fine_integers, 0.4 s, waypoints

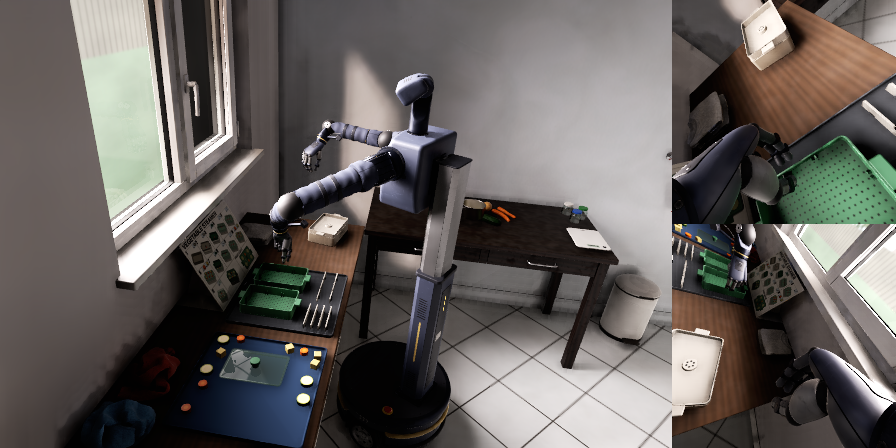R 681 -165 289, 0 0 -100, 22 98 0, 14, tips 15 32 125, 21 61 125, 4 61 126, -12 62 122, -28 63 109. L 427 310 81, -17 28 -94, -46 82 33, 20, tips 15 -29 124, 24 -64 125, 7 -64 125, -10 -40 66, -21 -39 59. Base. Camera -734 1555 1119, 53 -72 -45, -79 -61 5
68089,-16547,28863,-3488,-31208,-16,1364,1517,3242,12452,2102,6092,12483,404,6119,12552,-1246,6152,12183,-2757,6321,10947,42694,31002,8082,7629,-29139,-4894,1997,1472,-2922,12435,2376,-6392,12507,651,-6445,12498,-1000,-4013,6609,-2131,-3928,5923,0,0,0

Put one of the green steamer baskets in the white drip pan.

68088,-16569,28862,-3487,-31209,-16,1331,1509,3283,12404,2100,6098,12481,403,6139,12552,-1248,6146,12186,-2751,6318,10949,42739,30865,8065,7631,-29139,-4896,2041,1467,-2929,12435,2375,-6398,12506,673,-6457,12467,-1007,-4015,6625,-2078,-3918,5837,2,0,-1
